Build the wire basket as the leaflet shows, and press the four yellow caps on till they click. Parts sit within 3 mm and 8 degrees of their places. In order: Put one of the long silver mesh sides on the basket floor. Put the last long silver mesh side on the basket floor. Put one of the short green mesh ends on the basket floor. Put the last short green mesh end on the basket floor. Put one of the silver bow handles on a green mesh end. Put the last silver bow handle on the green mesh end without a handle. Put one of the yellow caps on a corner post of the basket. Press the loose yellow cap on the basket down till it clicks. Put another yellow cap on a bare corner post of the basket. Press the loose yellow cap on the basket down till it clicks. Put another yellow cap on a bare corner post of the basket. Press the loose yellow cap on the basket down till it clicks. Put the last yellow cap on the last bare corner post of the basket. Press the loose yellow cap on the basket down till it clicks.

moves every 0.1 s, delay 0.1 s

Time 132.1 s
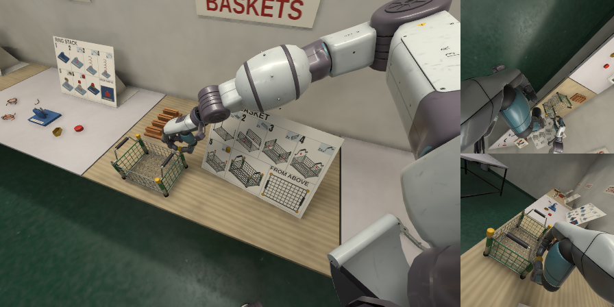C550 R456633365488599497405490530003t524541633i527572635m509556578e593536364 L322589265569498573494400503005t524460633i527424636m509446593e357530143 E473551

Rt500499500i500501500
hold
Rt500499500i500501500
Rt500499500i500501500
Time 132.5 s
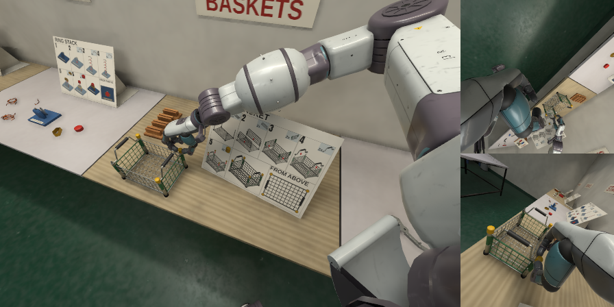C550 R456635365488599497405490530004t524540633i527573636m509556578e593538364 L322589265569498573494400503005t524460633i527424636m509446593e357530143 E473551

Rt500496500i500503500
Rt500496500i500503500
Rt500498500i499503500m500499503
Rt500501500i499502500m500499507
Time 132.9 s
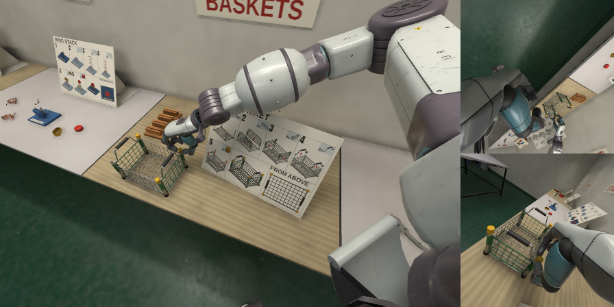C550 R456635365488599497405490530009t524537633i527576636m509556578e593538364 L322589265569498573494400503005t524460633i527424636m509446593e357530143 E473551

R500499500m500500507
R500495500m500500507
R500489500m500500507
R500487500m500499506
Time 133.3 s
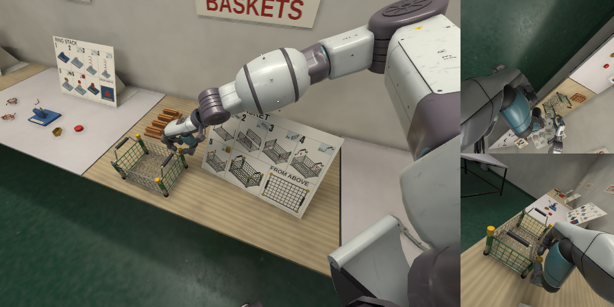C550 R456634365488599497405490530009t524538633i526578636m509555586e593537364 L322589265569498573494400503005t524460633i527424636m509446593e357530143 E473551

R500489500t500502501i500498500
R500494500t500505500i501495500
R500497500i501495500m500500501
R500500500t500504500i501495500
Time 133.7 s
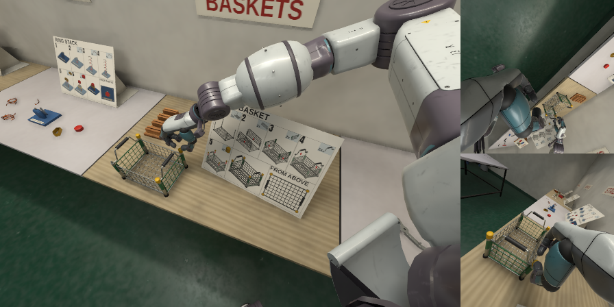C550 R456630366488599497405489530005t524540633i526576636m509554592e594535364 L322589265569498573494400503005t524460633i527424636m509446593e357530143 E473551

R500501500t500503500i500495500
R500503500t500503500i500495500
R500505500t500503500i500495500
R500506500t500504500i501496500
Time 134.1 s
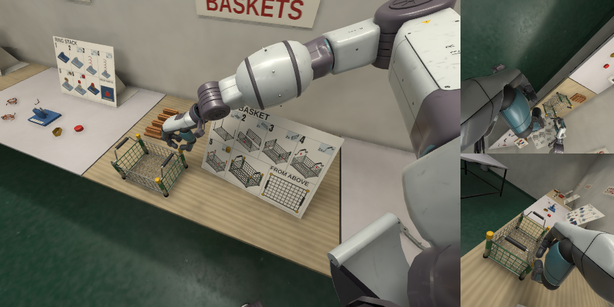C550 R456630365488599497405490530000t524544633i527569636m509554593e594535364 L322589265569498573494400503005t524460633i527424636m509446593e357530143 E473551

R500506500t500504500
R500506500t500504500e497501501
R500507500
Rt500500501
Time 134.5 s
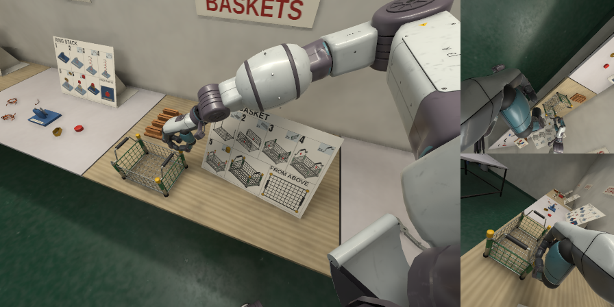C550 R456632365488599497405489530000t524549633i528566635m509554593e593536364 L322589265569498573494400503005t524460633i527424636m509446593e357530143 E473551

Rt501500500i500498499m500500499
Rt501502499i500496498m500500496
Rt501504498i501494497
R500503500t501506498i501493497m500500496
R500494500t502512495i502488494m500500496
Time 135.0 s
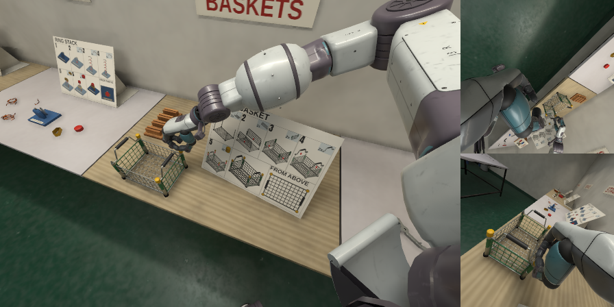C550 R456632365488599497405489530000t524549632i528565634m509555590e593536364 L322589265569498573494400503005t524460633i527424636m509446593e357530143 E473551

R500481500500501500500t503517491i503484489m500500496
R501465502499507501500t503518490i503483488m500500496
R504455503499515501500m500500497e513487494
R510451506499523501500t503510494i501491493m500500501e516487493
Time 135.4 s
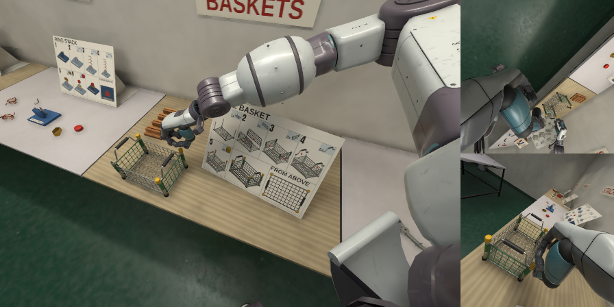C550 R457624365487599497406489534000t523550632i529563634m509555585e596533363 L322589265569498573494400503005t524460633i527424636m509446593e358530142 E473551

R516450510498528501500t502496500i499507499m500500506e519488491
R524453514498531501500t501485502i497517501m499500508e521490490
R531456517499533501500t500484503i496517502m499500507e522488489
R539466516499533501500m500500504e523490488
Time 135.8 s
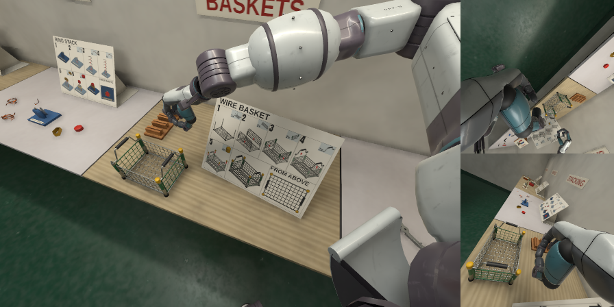C550 R463603370485599499426489566000t525546632i528570634m509554589e604528359 L322589265569498573494400502005t524460633i527424636m509446593e358530143 E473551

R543468517499532501500t500495500
R547475516499531501500
R549480516499530500500e522496487
R550483517499529500500e522495486
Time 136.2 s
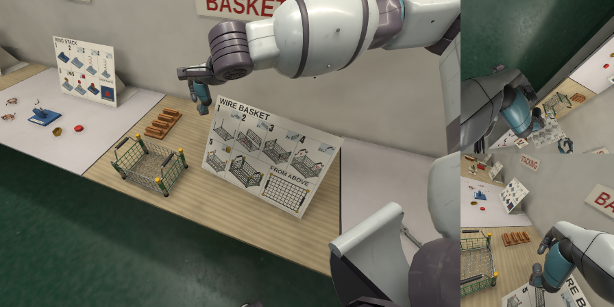C550 R480590377483598505464489593013t524534633i526582636m509554593e615525353 L322589265569498573494400503005t524460633i527424636m509446593e357530143 E473551

R551486516500528500500e522498486
R552490516500528500500e522500486
R554495515500527500500e520504486
R554495515500526501500e521505484
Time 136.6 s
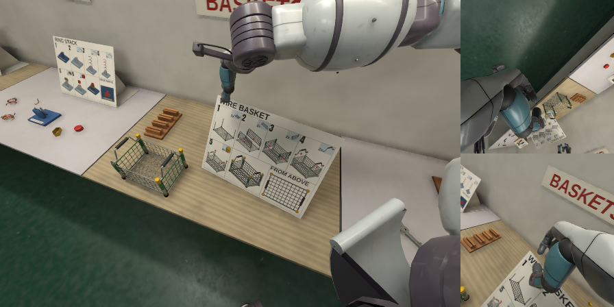C550 R502584384484598511505490599013t524534633i526582636m509554593e625525347 L322590265569498573494400503005t524460633i527424636m509446593e357530143 E473551

R555501514500526500500e521507485
R554501514501525500500e518507485
R554504513500524500500e519508484
R553508512500524500500e517508485
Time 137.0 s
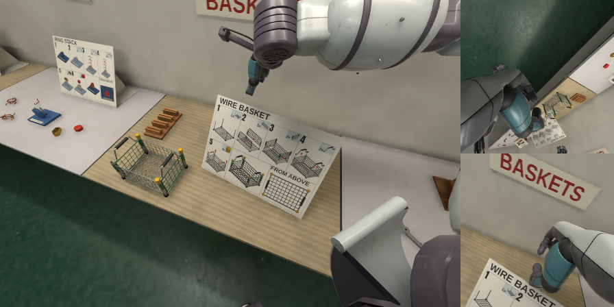C550 R525583390486598517541490591013t524534633i526582636m509554593e635528339 L322589265569498573494400503005t524460633i527424636m509446593e357530143 E473551

R554511512500524500500
R553514512501523500500
R553517511501522500500
R552520511501522499500
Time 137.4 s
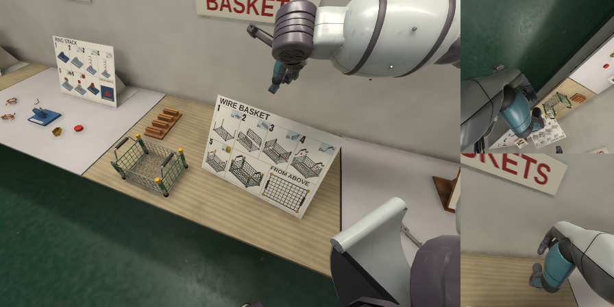C550 R547586396491597522569491572013t524534633i526582636m509554593e643533331 L322589265569498573494400503005t524460633i527424636m509446593e358530143 E473551

R551522510501521499500
R549526509500520500500
R548528509501520500500
R547530508501519500500
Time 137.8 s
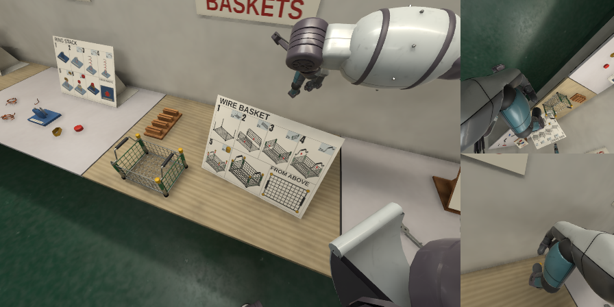C550 R569595400497597524588491547013t524534633i526582636m509554593e649538325 L322589265569498573494400503005t524460633i527424636m509446593e357530143 E473551

R545533507501518499500
R542537506501517499500
R538540506501516500500
R535542505501515500500
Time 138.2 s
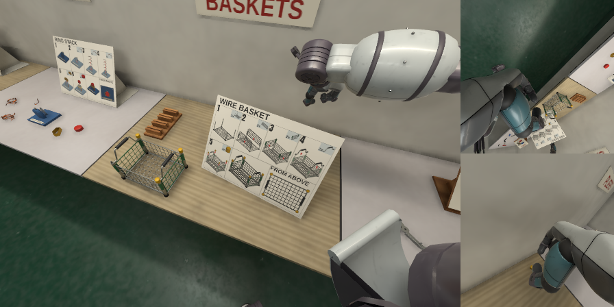C550 R588609403504597526597490522013t524534633i526582636m509554593e652541321 L322589265569498573494400503005t524460633i527424636m509446593e357530143 E473551

R532544504501513499500e498501504
R528547503501511499500
R523548502501509500500
R518549500
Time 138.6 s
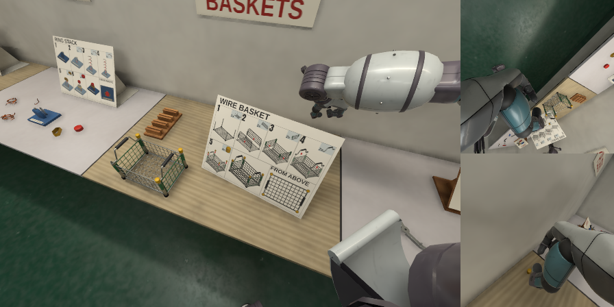C550 R602628405509596526599490503013t524534633i526582636m509554593e652542321 L322589265569498573494400503005t524460633i527424636m509446593e357530143 E473551

R512545501501502500500
R507535500
R502524500
R500512500
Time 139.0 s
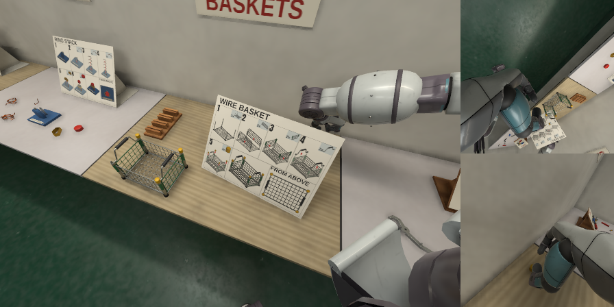C550 R608646405510596526599490498013t524534633i526582636m509554593e649545325 L322589265569498573494400503005t524460633i527424636m509446593e357530142 E473551

hold
hold
R501500499
hold
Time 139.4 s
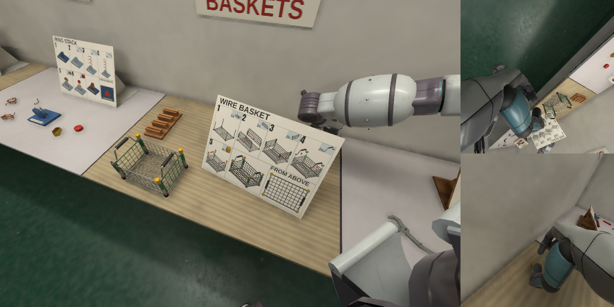C550 R608649405510596526600490498013t524534633i526582636m509554593e648546326 L322589265569498573494400503005t524460633i527424636m509446593e358530143 E473551

hold
hold
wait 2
R503507502499500500500
R505514504
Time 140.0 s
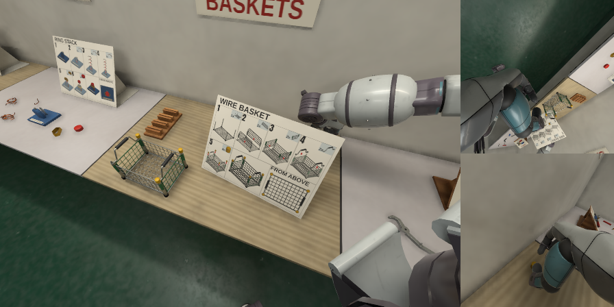C550 R608650405510596526600490498013t524534633i526582636m509554593e648546326 L322589265569498573494400503005t524460633i527424636m509446593e358530143 E473551

R505519504
R503520504500499499500
R502518502
R500514501
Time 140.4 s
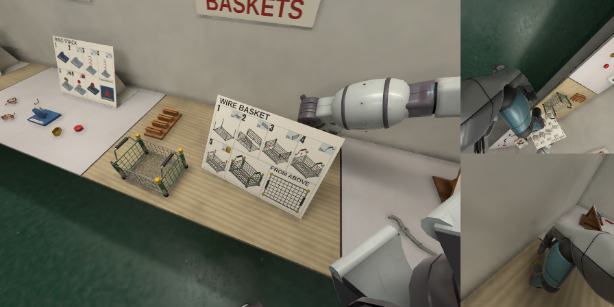C550 R610657407510596525599490498013t524534633i526582636m509554593e646547328 L322589265569498573494400503005t524460633i527424636m509446593e357530143 E473551

R500507500
hold
hold
Rt499499502
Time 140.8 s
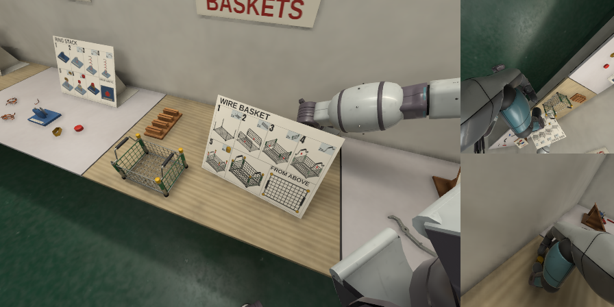C550 R610660407510596525599490499013t525535632i526582636m509554593e645548330 L322589265569498573494400503005t524460633i527424636m509446593e358530143 E473551

Rt499500502i500498500
Rt499504501i500495500
R501502500i500495500
R501501500i500495500
Ri501495500
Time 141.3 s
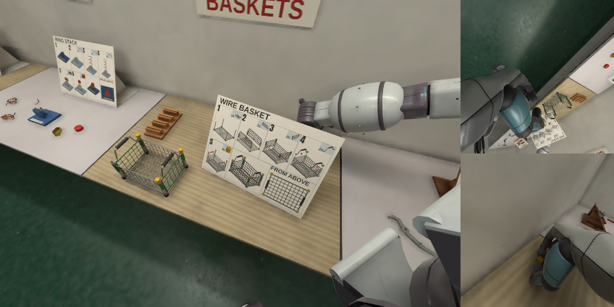C550 R610660407510596525599490499008t525537633i526578636m509554593e645548330 L322589265569498573494400503005t524460633i527424636m509446593e358530143 E473551

Rt500502501i501495500
Rt500502501i501495500
Rt499500500i500497499
Rt500501499m500500499
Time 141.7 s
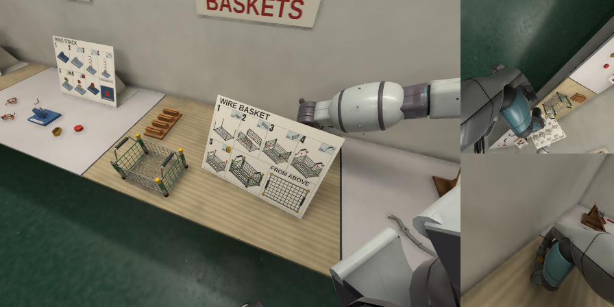C550 R610660407510596525599490499003t525539633i527572636m509554593e645548330 L322589265569498573494400503005t524460633i527424636m509446593e358530143 E473551

Rt500503498i501497498m500499496
hold
Rt500505499i501496498m500500496
Rt500504499m500500496
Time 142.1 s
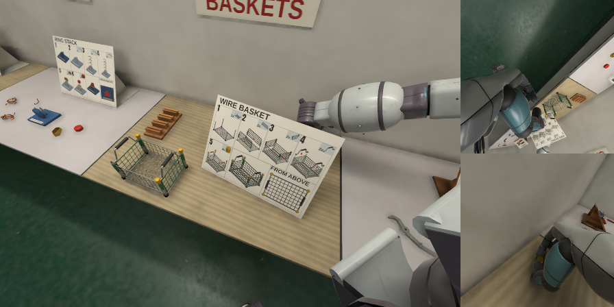C550 R610660407510596525599490499002t525540632i528571635m509554590e645548329 L322589265569498573494400503005t524460633i527424636m509446593e358530143 E473551

Rm500500496
Rm500500496
R500499500m500500496
R500494500
